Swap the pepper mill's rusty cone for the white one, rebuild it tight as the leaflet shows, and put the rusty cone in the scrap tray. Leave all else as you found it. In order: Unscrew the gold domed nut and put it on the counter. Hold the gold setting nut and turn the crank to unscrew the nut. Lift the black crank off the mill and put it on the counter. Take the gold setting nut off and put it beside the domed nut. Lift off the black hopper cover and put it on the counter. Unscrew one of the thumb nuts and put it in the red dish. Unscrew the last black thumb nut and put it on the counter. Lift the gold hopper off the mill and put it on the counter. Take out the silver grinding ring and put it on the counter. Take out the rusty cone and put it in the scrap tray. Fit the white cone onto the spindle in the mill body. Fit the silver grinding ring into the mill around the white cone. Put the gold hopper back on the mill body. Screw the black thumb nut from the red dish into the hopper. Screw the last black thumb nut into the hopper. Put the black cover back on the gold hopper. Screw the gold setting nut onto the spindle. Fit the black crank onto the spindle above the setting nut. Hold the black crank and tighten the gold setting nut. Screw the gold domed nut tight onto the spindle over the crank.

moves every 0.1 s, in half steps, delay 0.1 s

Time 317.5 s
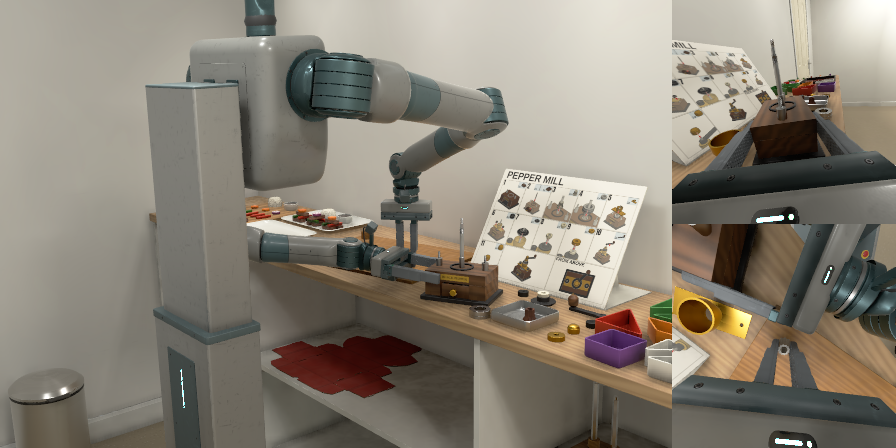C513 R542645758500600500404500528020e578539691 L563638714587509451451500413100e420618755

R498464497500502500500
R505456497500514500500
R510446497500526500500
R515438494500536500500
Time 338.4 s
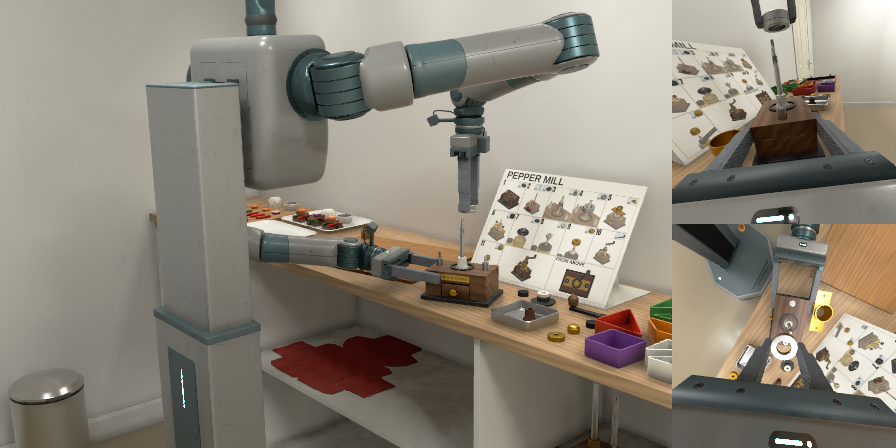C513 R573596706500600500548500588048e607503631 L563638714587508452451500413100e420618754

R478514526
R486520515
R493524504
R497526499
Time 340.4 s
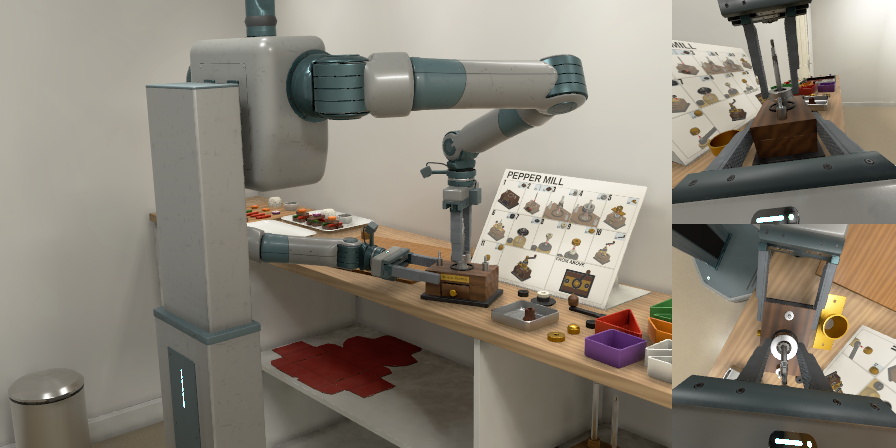C513 R570627710500600500548500588048e606523642 L563638714587508451451500413100e420618755

R498522497
R498516497
hold
hold
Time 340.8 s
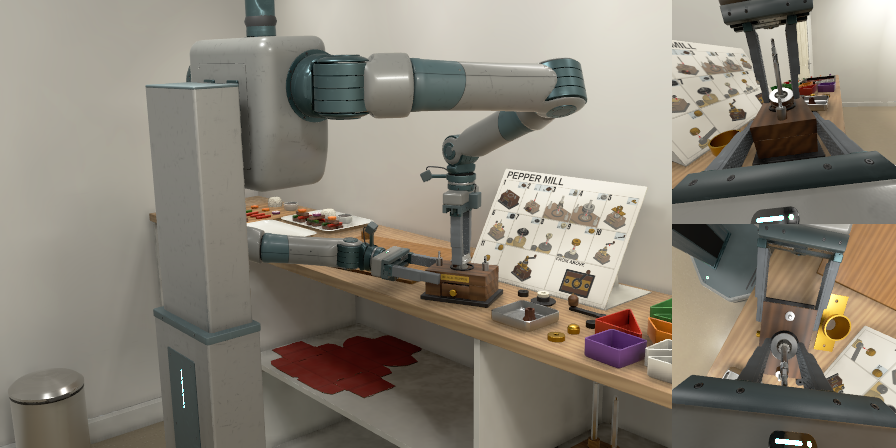C513 R570629710500600500548500588047e606524642 L563638714587508451451500413100e420618755

R499502498500500500497
R501500497
R501498497
R501496497499500498509
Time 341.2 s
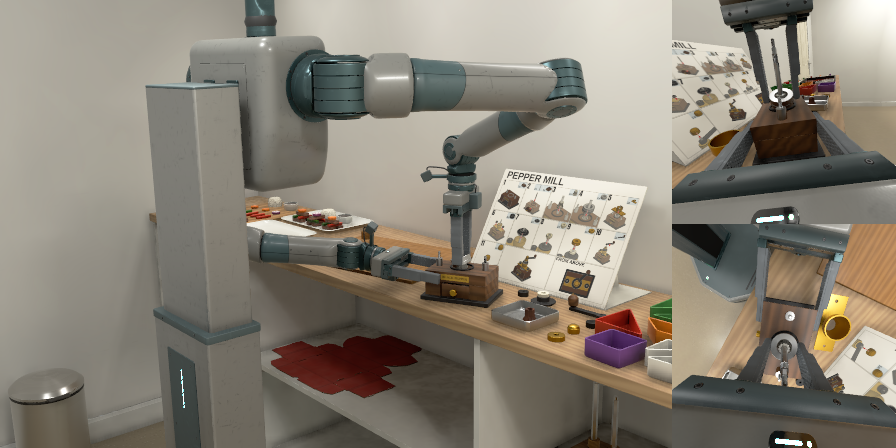C513 R570630710500600501547500588048e606524642 L563638714587508451451500413100e420618755

hold
hold
R500496500500500500500
R500498500
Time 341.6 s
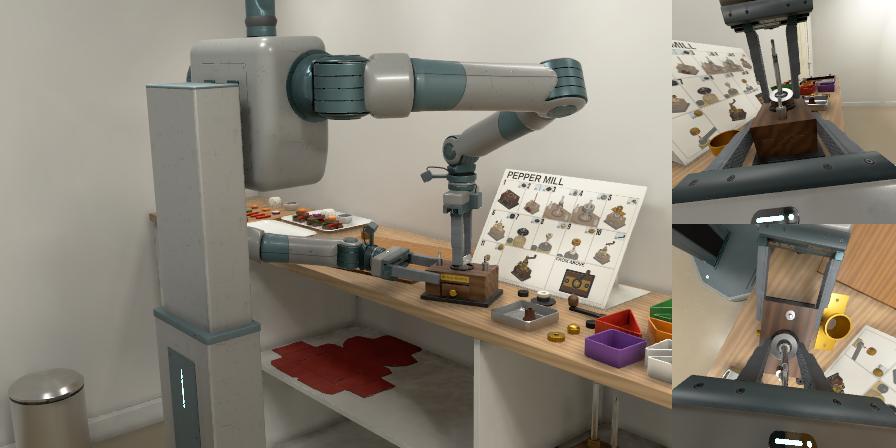C513 R570630709500600500548500588048e606524642 L563638714587508451451500413100e420618755

R500500500
R497502499
R497504499
hold
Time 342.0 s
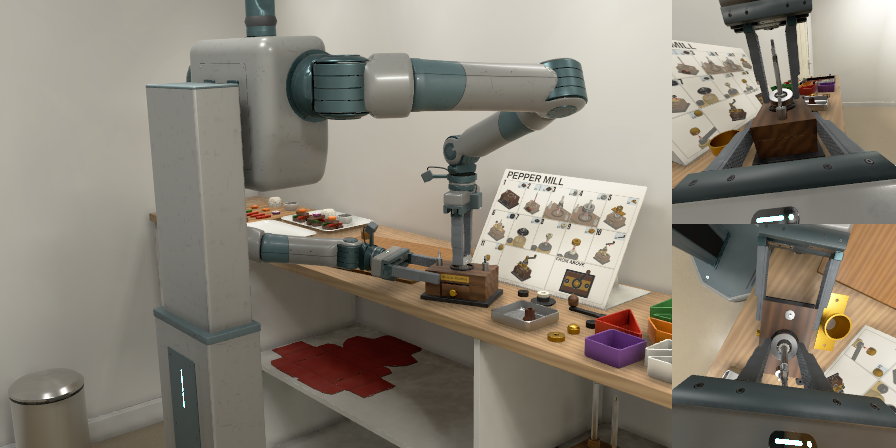C513 R570630710500600500547500588048e606524642 L563638714587508451451500413100e420618755

R497504499
R497504499
R499506498
R499504498
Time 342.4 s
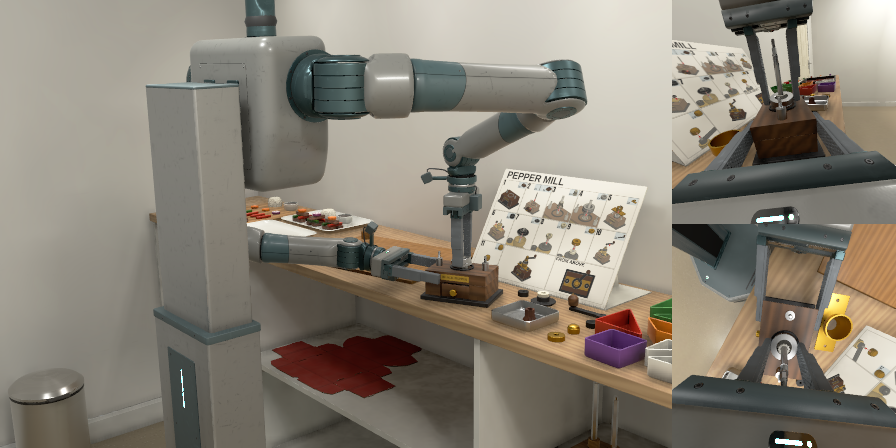C513 R570631710500600500548500588048e606525642 L563638714587508451451500413100e420618755

hold
hold
hold
hold
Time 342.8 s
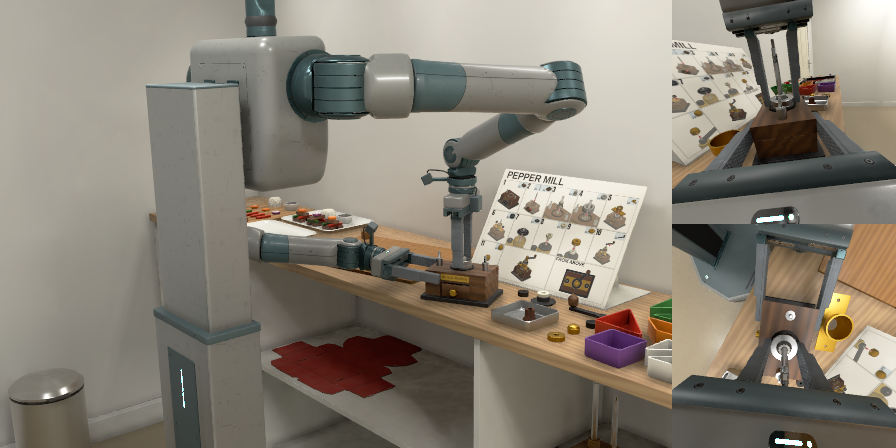C513 R570631709500600500548500588048e606525642 L563638714587508451451500413100e420618755

R498500501
hold
hold
R499500498
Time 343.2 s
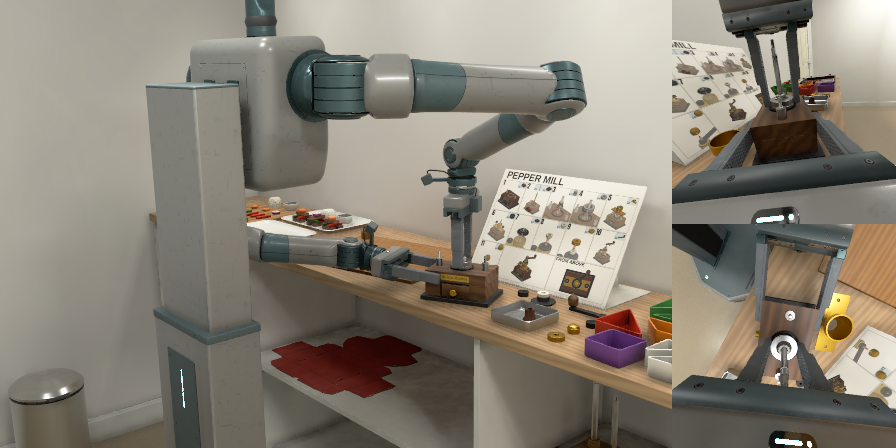C513 R570632710500600500548500588048e606526642 L563638714587509451451500413100e420618755

R499502498
hold
R499504498
hold
R499504498
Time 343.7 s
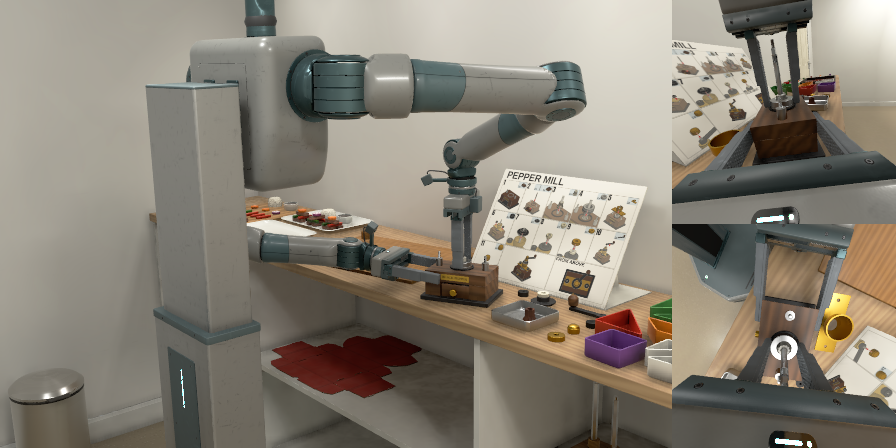C513 R570632710500600500547500588048e606526642 L563638714587509451451500413100e421618755

hold
hold
hold
R499500498500500500490
R499500498500500500514
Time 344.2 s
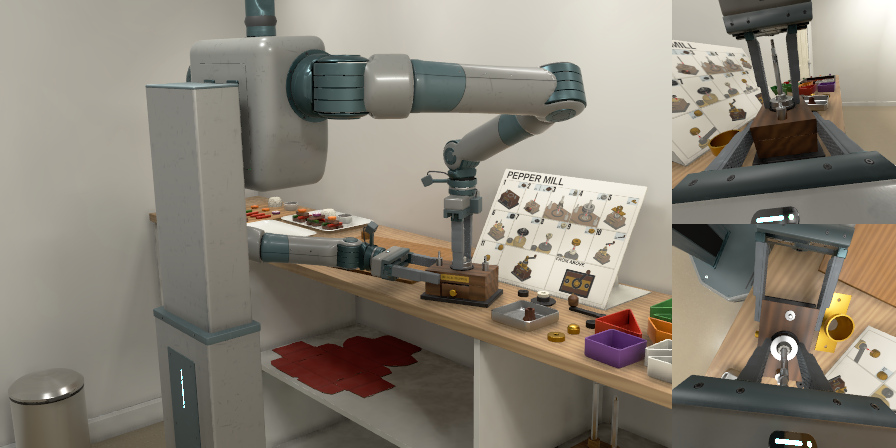C513 R570632710500600500547500588048e606526642 L563638714587509451451500413100e420618755

R498500497500500500513
hold
R499498498
R497494499
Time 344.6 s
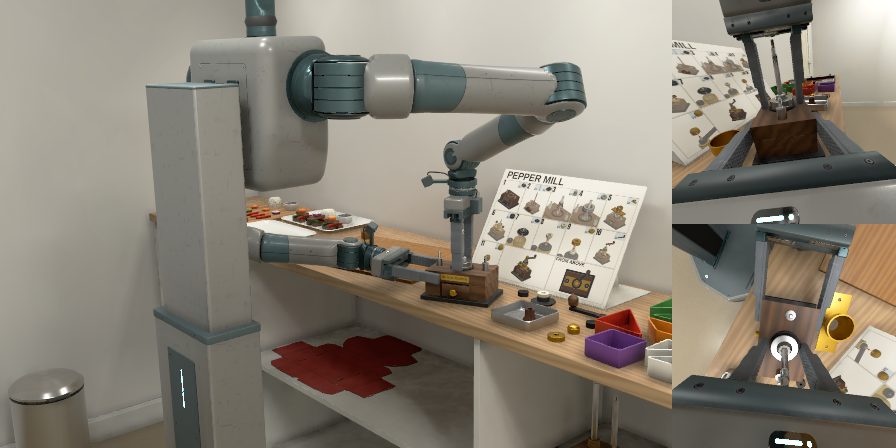C513 R570633709500600500547500588061e606526642 L563638714587508451451500413100e420618755

R499476498
R499458498e502466499
R499440498e502456496
R497438499
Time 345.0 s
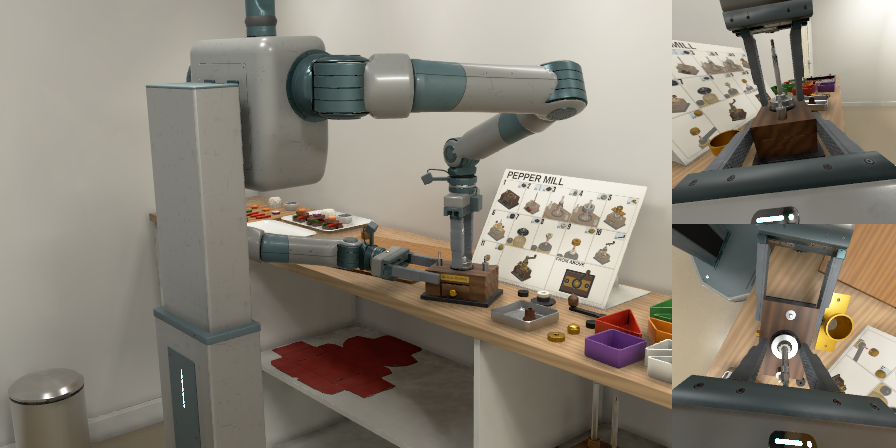C513 R570630709500600500547500588061e606525642 L563638714587509451451500413100e420618755

R498452501
R498472501
hold
hold
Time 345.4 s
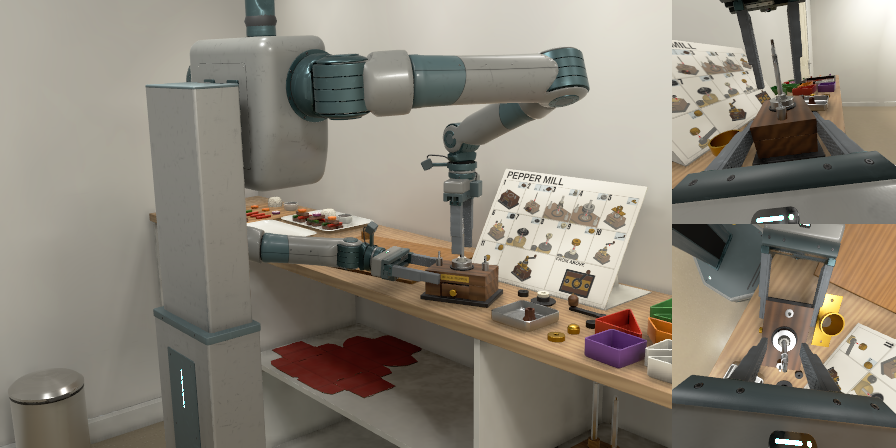C513 R570622709500600500547500588061e606519641 L563638714587508451451500413100e420618755

hold
hold
R485496506
R472494511
R459492521
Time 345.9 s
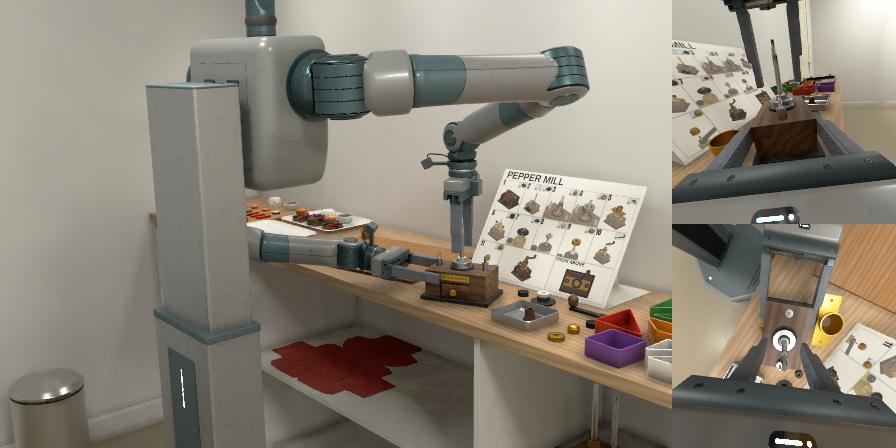C513 R570622710500600500548500588061e606519641 L563638714587508451451500413100e420618755

R454492524
R452492525
R454494524500498500506
R468494525500486500500
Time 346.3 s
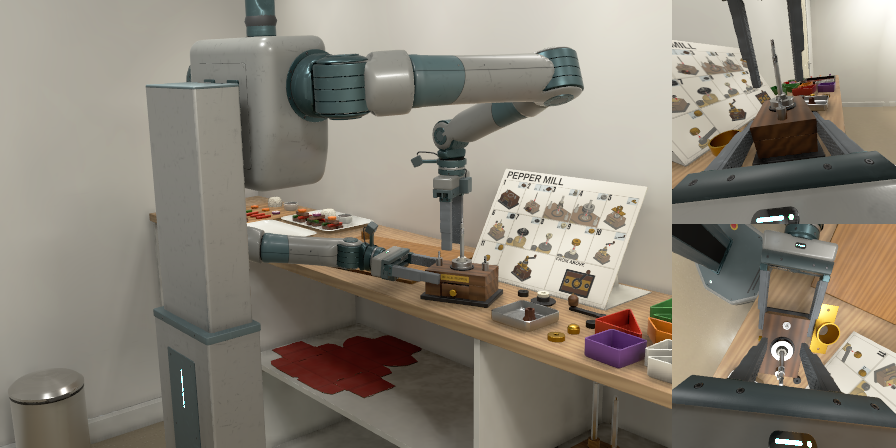C513 R565621713500600500547500588061e605519647 L563638714587508451451500413100e420618755

R485496527500474500500
R499498531500464500500
R505500534500458500500
R507500533500456500500e491494528
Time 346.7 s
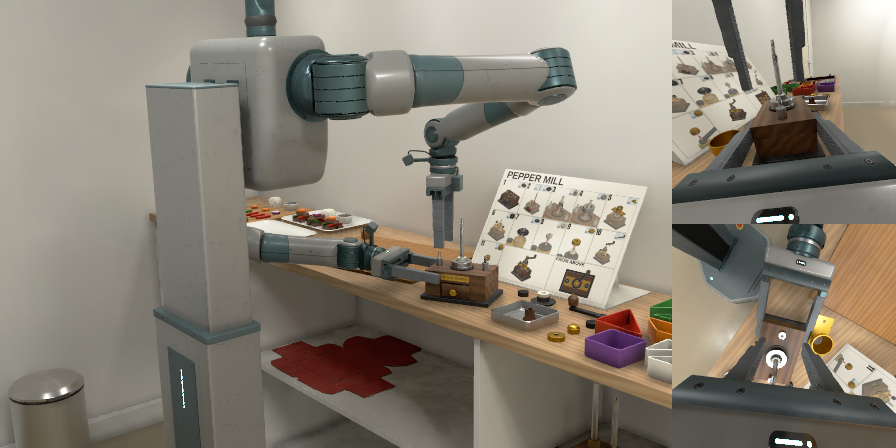C513 R561620717500600500538500593067e603519652 L563638714587508451451500413100e420618755

R508500535500456500500e490494526
R510498534500456500500e491494526
R508498535500456500500e490498524
R508498535502456499500e490498524
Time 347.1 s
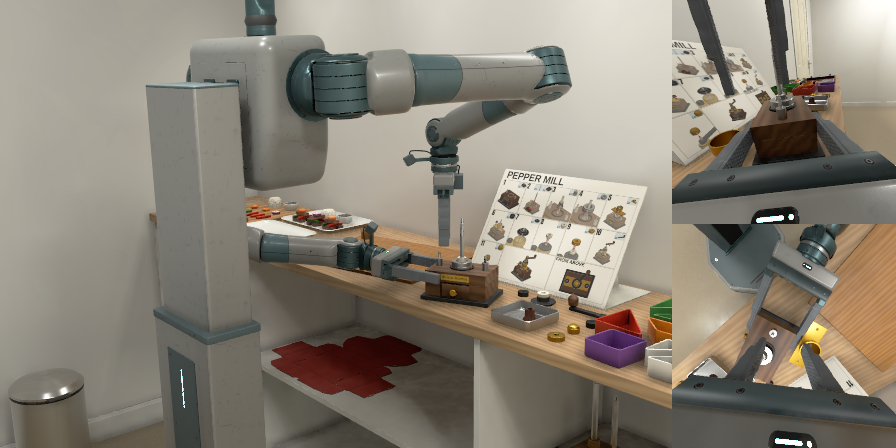C513 R562621722500600500518500598067e602518657 L563638714587508451451500413100e420618755

R510500534502456499508
R513502532502456499500
R518506529500456500500
R525510527500456500500
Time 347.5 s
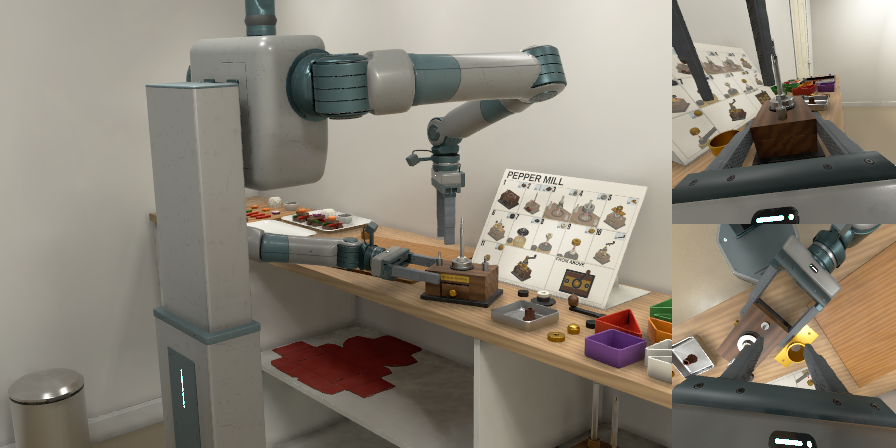C513 R564621728500600500491500600075e600518660 L563638714587508451451500413100e420618755

R528512525500456500500
R528512525502456499500
R526512526502456499500
R526512526502456499500
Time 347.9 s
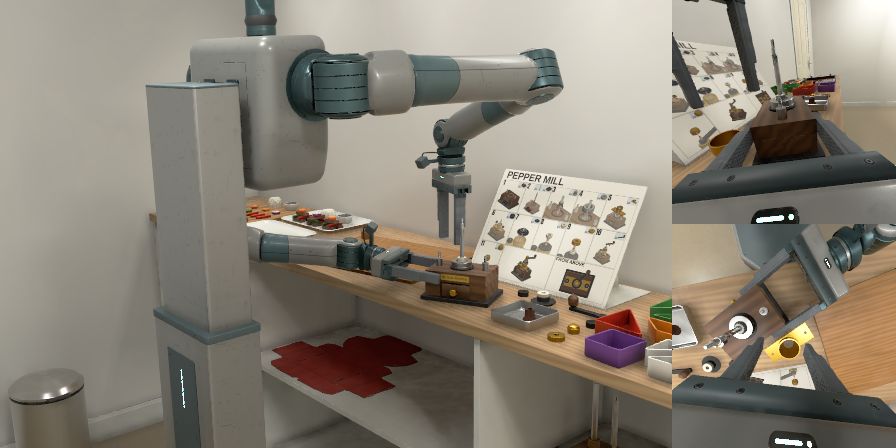C513 R567622732500600500470500595075e599520662 L563638714587508452451500413100e420618755

R526512526500456500500e490508519
R526512526500456500500 Le503500498
R524512526500456500500
R515520519502456499500
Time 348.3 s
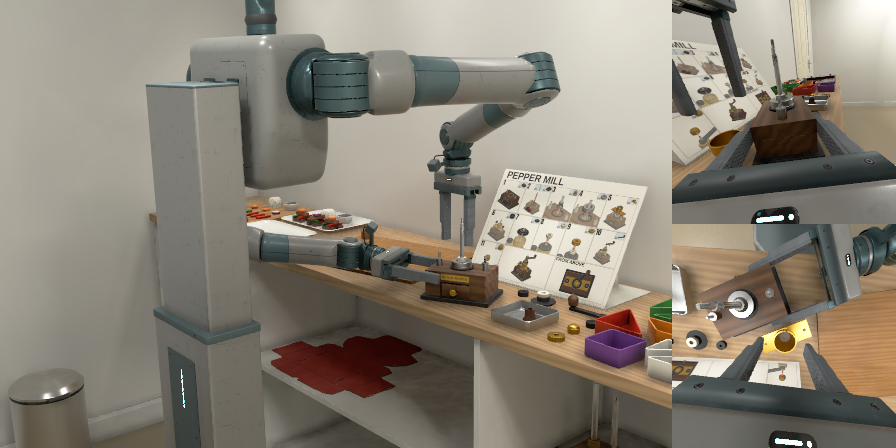C513 R572625737500600500445500584075e598521665 L563638714587508451451500413100e420618754

R509526511502456499500
R504534502502456499500
R501536497500456500500
R501538497500456500500
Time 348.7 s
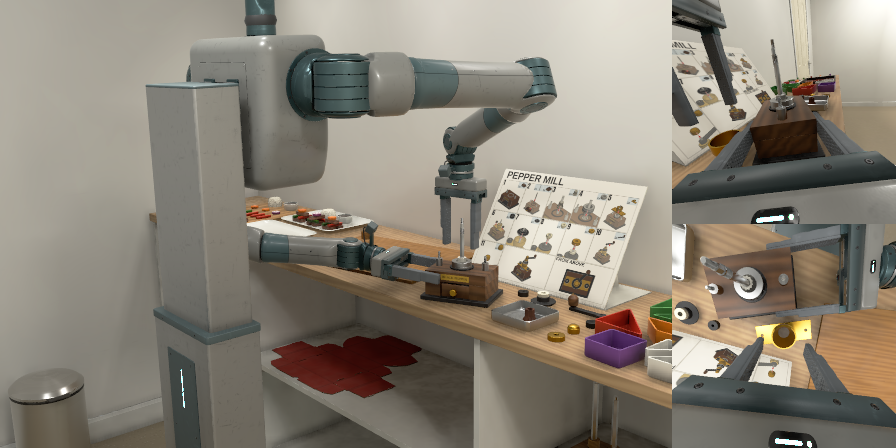C513 R575629740500600500427500568075e597524666 L563638714587508451451500413100e420618755

R501536497500460500500e493522508
R499526498502470499500
R499514498
hold
